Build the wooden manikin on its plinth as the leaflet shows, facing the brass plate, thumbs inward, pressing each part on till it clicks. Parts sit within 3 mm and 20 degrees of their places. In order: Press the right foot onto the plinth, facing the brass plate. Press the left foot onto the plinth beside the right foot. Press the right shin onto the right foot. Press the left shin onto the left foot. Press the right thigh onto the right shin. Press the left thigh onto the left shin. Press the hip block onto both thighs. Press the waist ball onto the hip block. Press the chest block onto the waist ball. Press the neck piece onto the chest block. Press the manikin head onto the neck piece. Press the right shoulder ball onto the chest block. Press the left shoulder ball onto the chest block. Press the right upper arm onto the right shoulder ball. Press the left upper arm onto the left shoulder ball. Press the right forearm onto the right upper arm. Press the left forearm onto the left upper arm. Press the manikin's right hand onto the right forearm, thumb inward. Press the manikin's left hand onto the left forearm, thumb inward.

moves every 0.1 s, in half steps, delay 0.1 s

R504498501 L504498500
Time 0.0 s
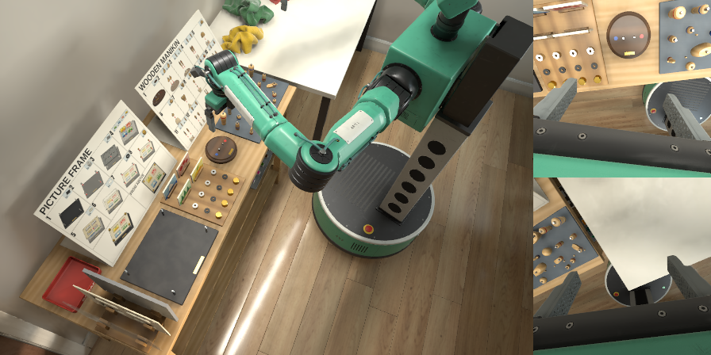C560 R535739576500600500563500577110e609718622 L479753452499600500563500578110e538706380

R504494500 L504494500
R503484499e497486497 L503482499e497484503
R503468499e497470497 L503468499e497468503
R504456501e497460497 L504456500e497458503
R504448501e497454497 L504446500e499454504
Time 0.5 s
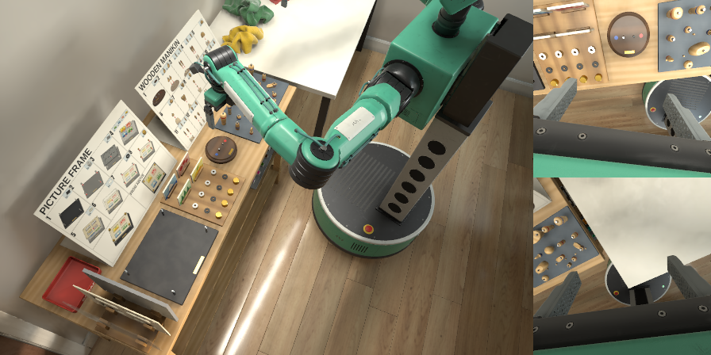C560 R535734576500600500563500577110e609714622 L479748452500600500563500578110e538702380

R504452501e497456497 L504450500e497458503
R503456499e497460497 L504456500e497460503
R503462499e497464497 L503462499e497460503
R504460500e497462497 L503460499e497460503
R504460501e498462499 L504460500e497462503
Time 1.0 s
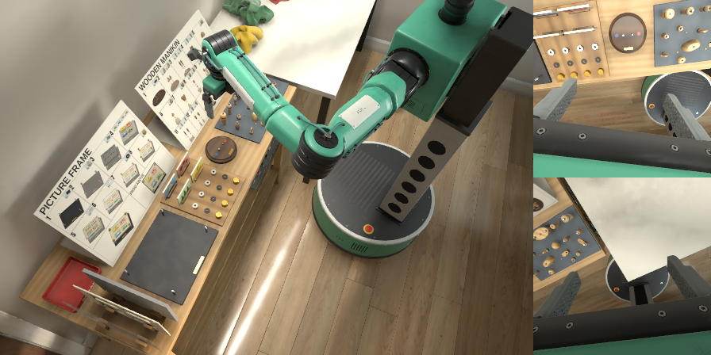C560 R535721576500600500563500577110e609700622 L479735452500600500563500578110e538688380

R504460501e498462499 L504458500e497460501
R504458501e497460497 L504456500e497458503
R503460499e497462497 L504460500e497460503
R503466499e498466499 L504466500e497464501
R504478501e498476499 L503478499e496474500
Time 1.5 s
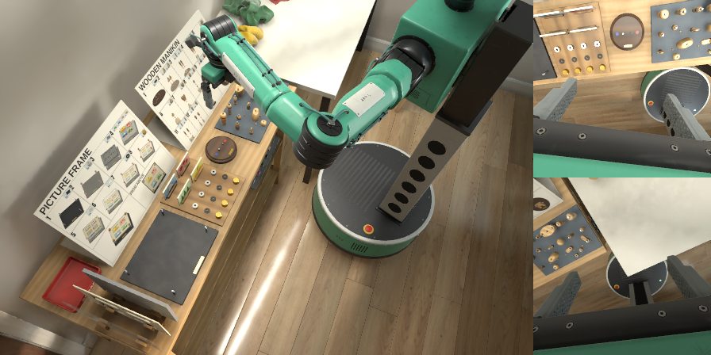C560 R535710576500600500563500577110e609689622 L479724452499600500563500578110e538677380

R504492501
hold
hold
hold
hold
B500501501
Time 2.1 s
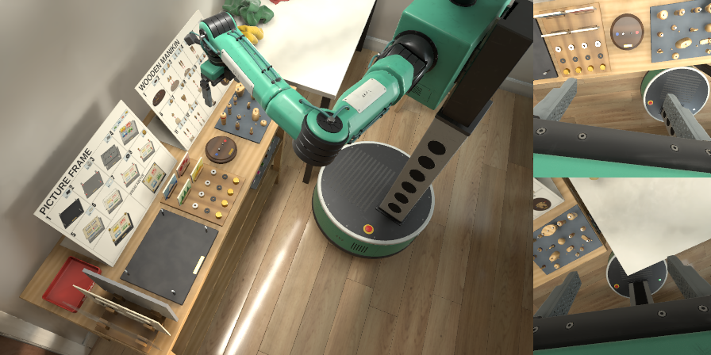C560 R535710576500600500563500577110e609688622 L479724452500600500563500578110e538676380

B498507503
B496515507
B494524511
L501500492 B493533515
B491540518
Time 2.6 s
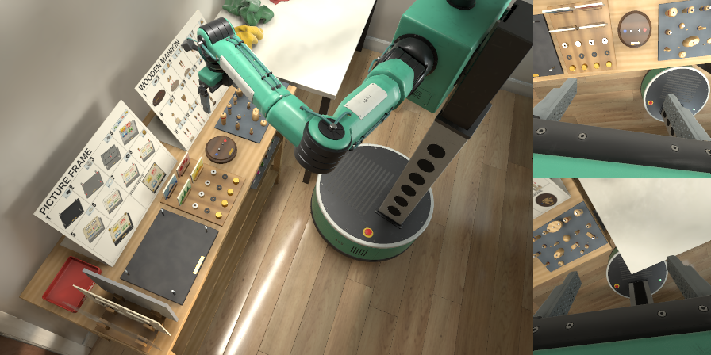C560 R531710568500600499562501579110e604688616 L477723443499600500561501579110e538676372

B488546522
B487552525
B486557526
B485560528
B484563530
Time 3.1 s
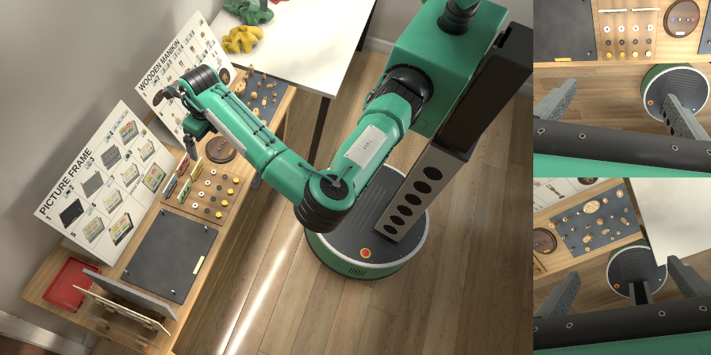C560 R511710527500600500554500584110e577688578 L470723398499600500553500584110e537676328

B484563530
B484562529
B485560528
B486557527
B487553525
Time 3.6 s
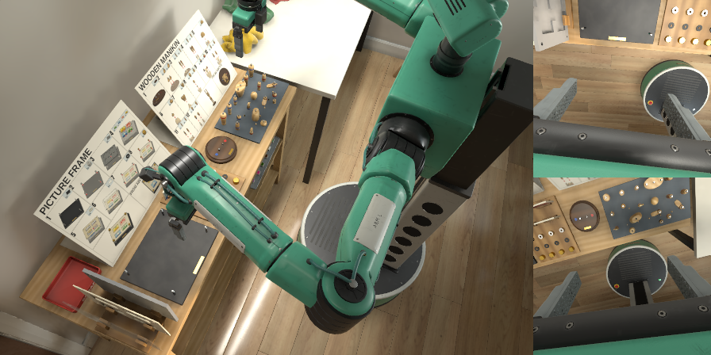C560 R494710478500600500544500590110e554688537 L468723345499600500544500590110e542676284

B488548522
B490541519
B492533516
B494525512
B496517508
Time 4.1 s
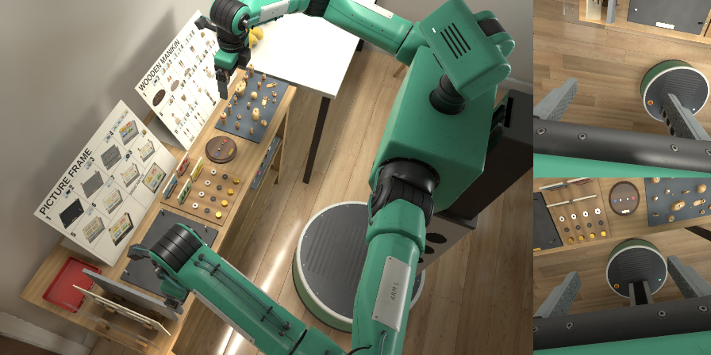C560 R486710446500600500538500593110e543688514 L469724311499600500537500593110e547676261

B498508504
hold
hold
hold
hold
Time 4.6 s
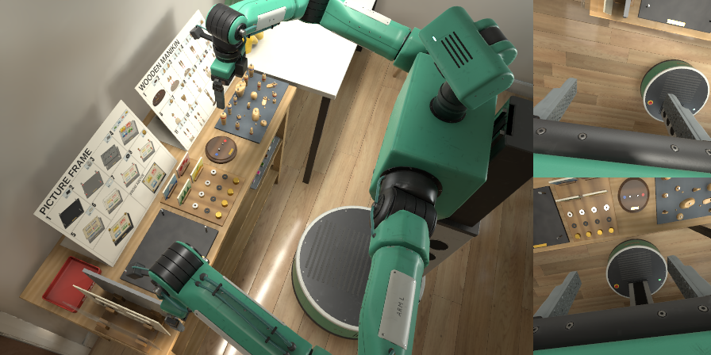C560 R485710440500600500536500593110e541688508 L470723305499600500536500593110e549676255

R509504516500506500500e512492519
R518514543500510500460e525484541
R526532567500514500460e543476563
R533552578500516500460e556474574
R533560583500518500460e554496572
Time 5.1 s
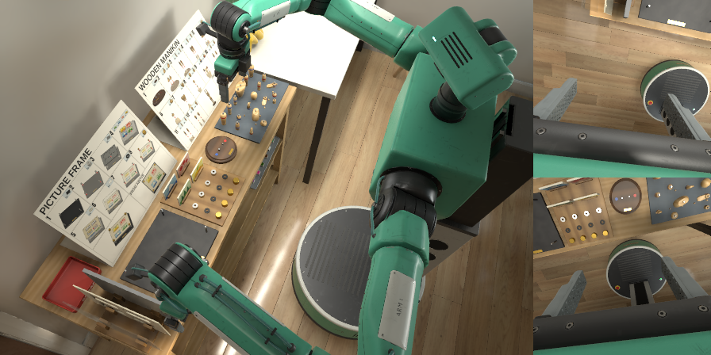C560 R487714448500600500543500590085e547685517 L470723305499600500536500593110e549676255

R533562578500520500460
R531564578500520500466
R531564578498520499500
R532564580500522500500
R532566580500522500500
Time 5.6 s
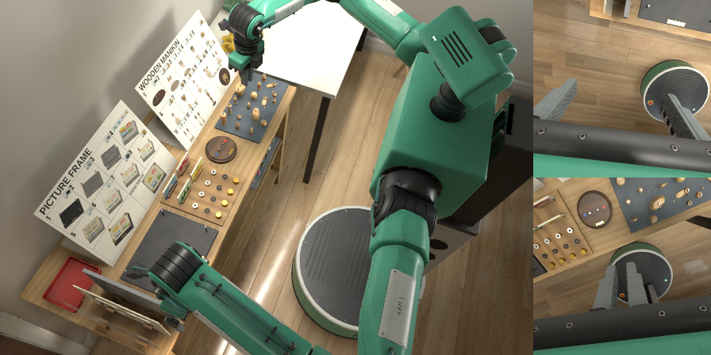C560 R496734473500600500561500580012e565692539 L470723305500600500536500593110e549676255

R531566578500522500500
R531566578500524500500
R531566576500524500500
R530568575500522500500
R530568575500522500500
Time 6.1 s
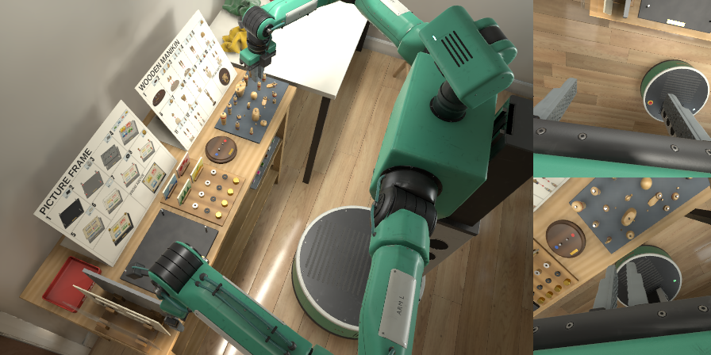C560 R503751492500600500575500566012e579700548 L470723305499600500536500593110e549676255

R530566575500524500500
R530568575500524500500
R530570575500522500500
R528570573500520500500
R528570573502520501500
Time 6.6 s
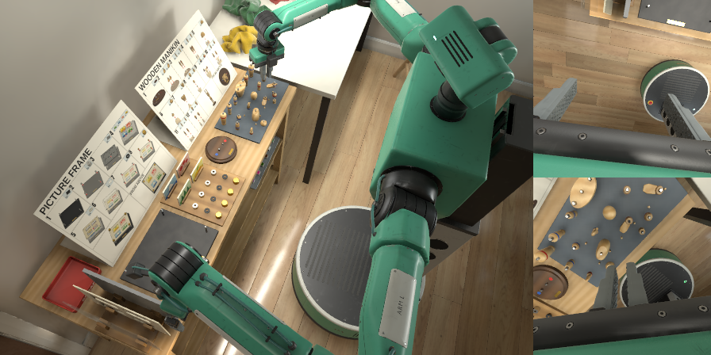C560 R512773516500600499589500546012e597710556 L470723305499600500536500593110e549676255

R527570572502520501500
R527572570500520500500
R527574566500518500500
R522570555500516500500
R514556537500514500500
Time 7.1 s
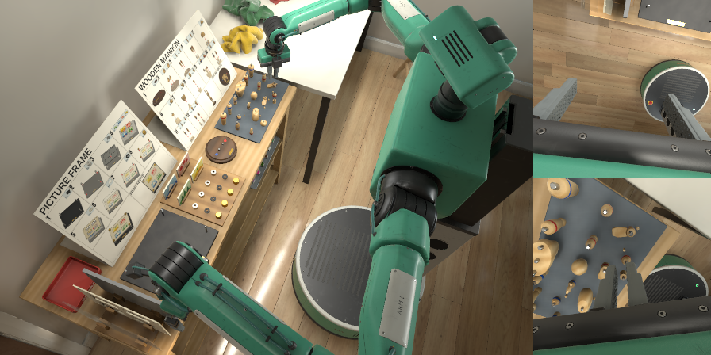C560 R518791533501600500595499530012e606715558 L470723305499600500536500593110e549676255

R508540520501510503500
R504518506
R504504501500502500500
hold
hold
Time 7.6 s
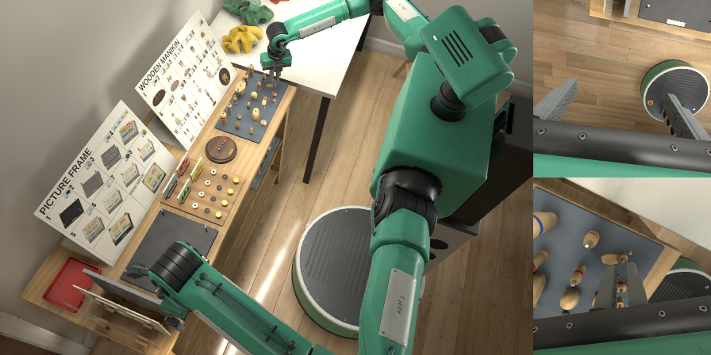C560 R520801539500600500598500522012e607719558 L470723305499600500536500593110e549676255

hold
hold
hold
R503496499
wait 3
R502512505502500501500
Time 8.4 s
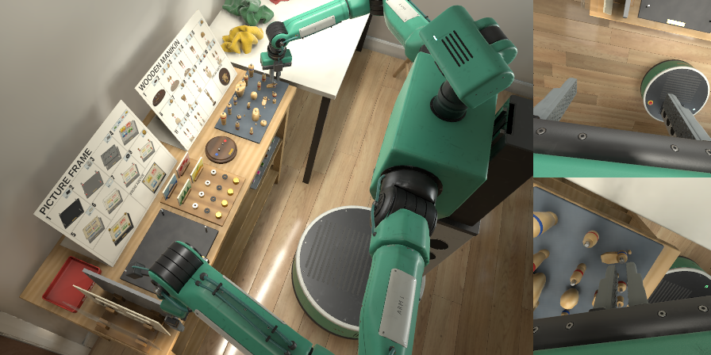C560 R520801538500600500597500522012e608718558 L470723305499600500536500593110e549676255

R503524510501500503500
R502524507
R501518503
R503512499
hold
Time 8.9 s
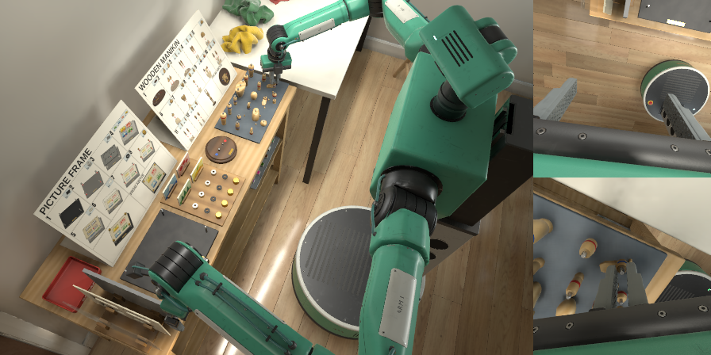C560 R520806540500600500598500522012e607720558 L470723305499600500536500593110e549676255

R502500501
R502500501500500500488
hold
hold
R502498501
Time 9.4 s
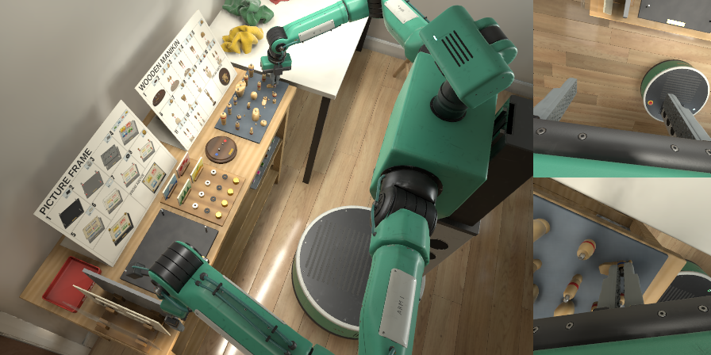C560 R520807540500600500597500522006e607721557 L470723305499600500536500593110e549676255

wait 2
R502480501
R501460498502504501500
R495446490502524501500
R489438479500546500500
R478444462500560500500e472484496
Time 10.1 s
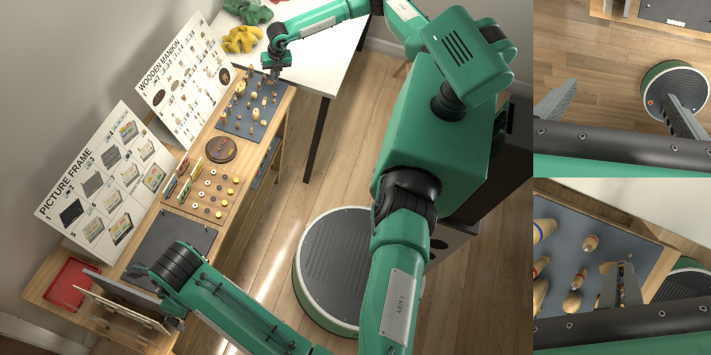C560 R519799539499600501599501514006e608718558 L470723305499600500536500593110e549676255

R466456442500570500500
R459466431500578500500
R458476431500582500500
R456484428500588500500
R458490429500592500500
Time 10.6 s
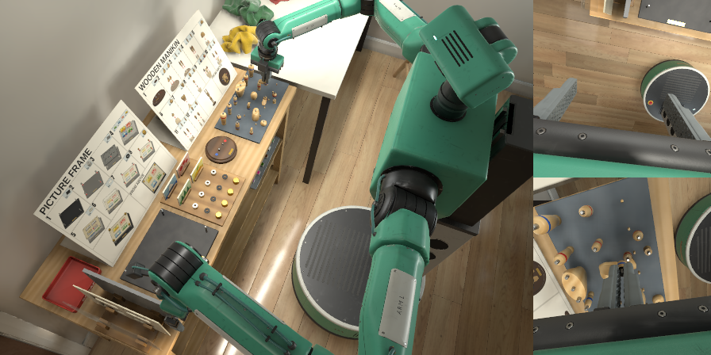C560 R510788523500600501586500448006e597717555 L470723305499600500536500593110e548676255

R458494429501592503500
R456496428501594503500e436512465
R458498429500596500500e437510464
R458500429500598500500
R458502431500598500500
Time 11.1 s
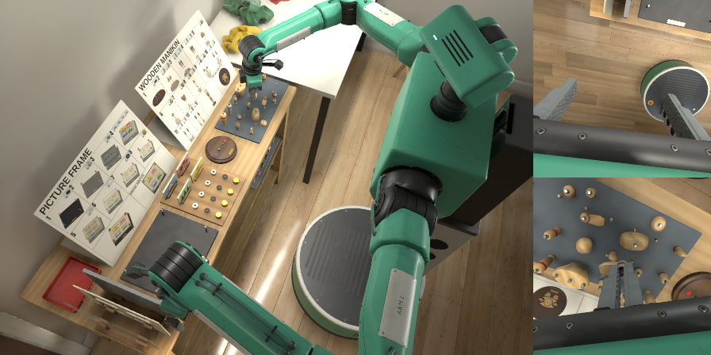C560 R497787503501600501512500401006e579721546 L470723305499600500536500593110e549676255

R456504428499600502500
R456506428501598503500
R458508429502596501500
R458508431500592500500
R458512431499590502500
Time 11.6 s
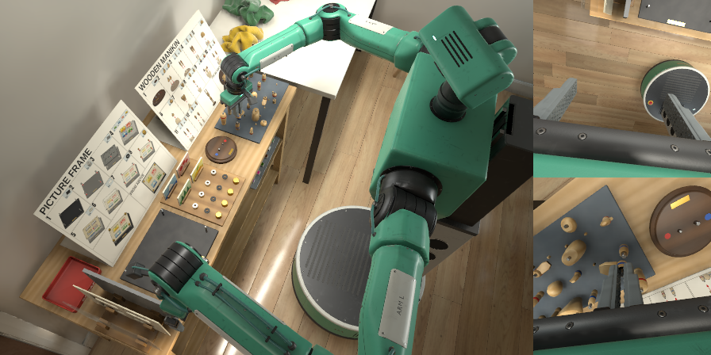C560 R485788483501600500427501432006e563727533 L470723305499600500536500593110e549676255

R458514431501586503500
R459514431501582503500
R463516439499576502500
R468518448499570502500
R481518465500556500500
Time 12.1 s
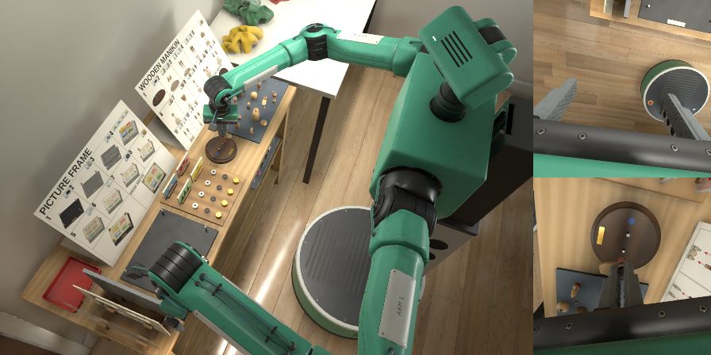C560 R472794462501600499401501513006e549734512 L470723305499600500536500593110e549676255

R490516481500540500500
R498510495499520502500
R503502499499506502500
hold
R502498501500500500500
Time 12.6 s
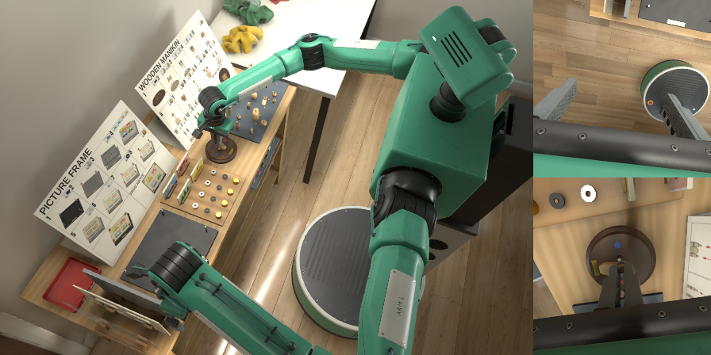C560 R469797458500600499407500538006e548736509 L470723305499600500536500593110e549676255

hold
R505500498
R508502496502500501500
R507504498
R504504500
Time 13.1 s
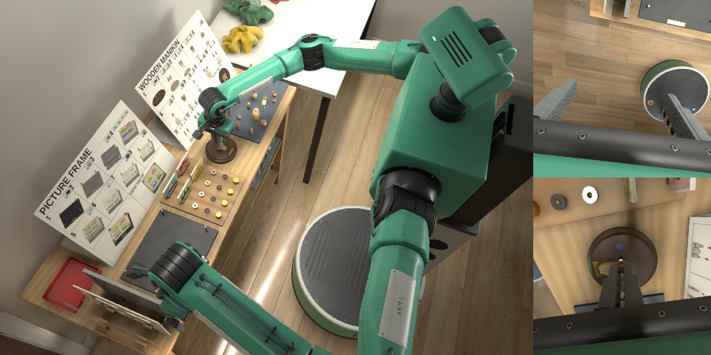C560 R470797457500600500407500538006e548737509 L470723305499600500536500593110e549676255

R502506501
R502506501
R502508501500500500500
R502508501
R502508501
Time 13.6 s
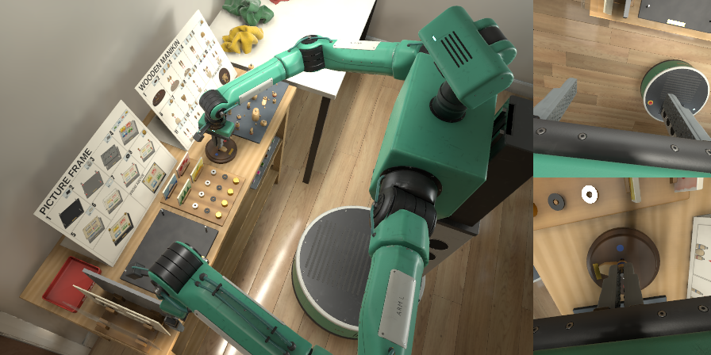C560 R470800457500600500407500538006e549738509 L470723305499600500536500593110e549676255

R502508501
R504508501
R504508501
R502510501
R502508501
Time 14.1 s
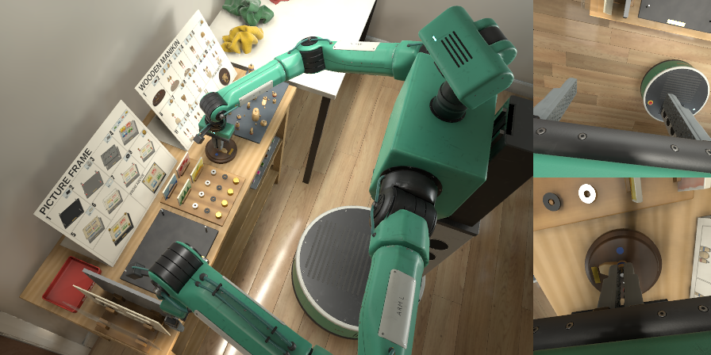C560 R470802457500600500408500538006e549739508 L470723305499600500536500593110e549676255

R502508501
R502508501
R502508501
R502500501
hold
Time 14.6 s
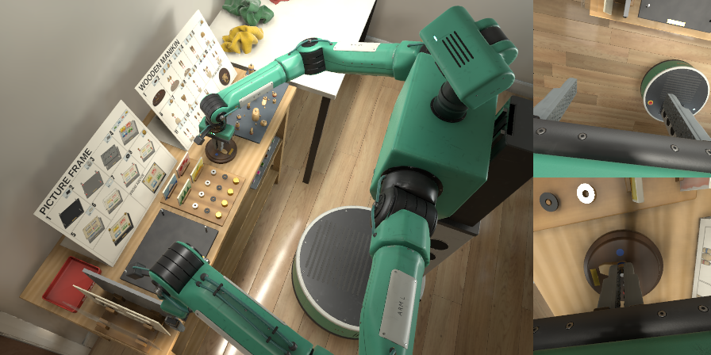C560 R470804457500600500407500538006e549739508 L470723305499600500536500593110e549676255

hold
hold
hold
hold
R502500501500500500515
R502500501500500500510
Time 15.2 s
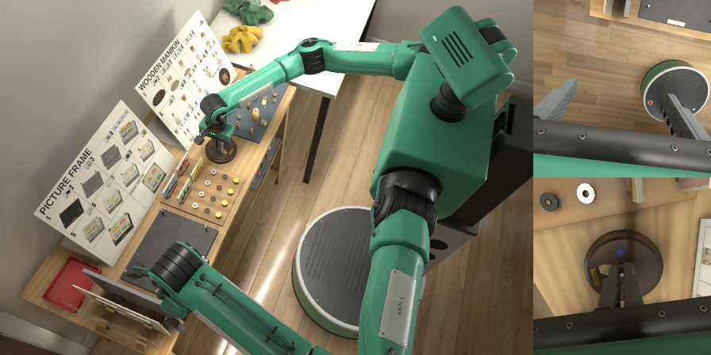C560 R470804457500600500407500538009e549739508 L470723305499600500536500593110e549676255

hold
hold
R502496501
R508482507500504500500
R515466518499508502496
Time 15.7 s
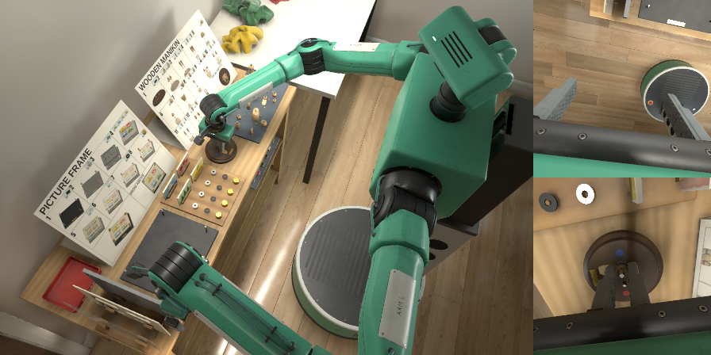C560 R470803457500600500408500538016e549739507 L470723305499600500536500593110e549676255

R530464545499512502500
R548470571500516500500
R557480588500518500500
R558488590500520500500
R559494588500522500500
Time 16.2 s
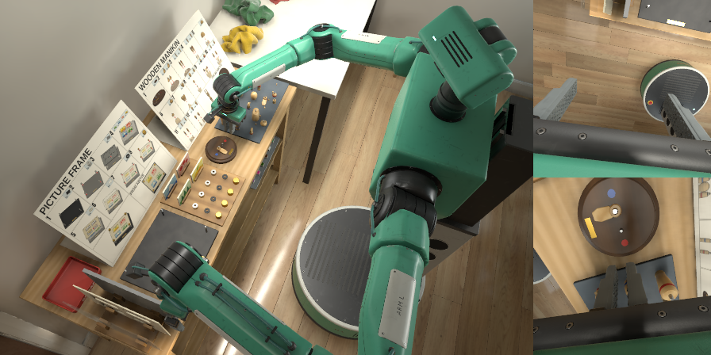C560 R481796474499600500414499551012e558737523 L470723305499600500536500593110e549676255

R561498589501522498500
R561500589501522498500
R560504591498522499500
R560506591498522499500
R559508588500522500500
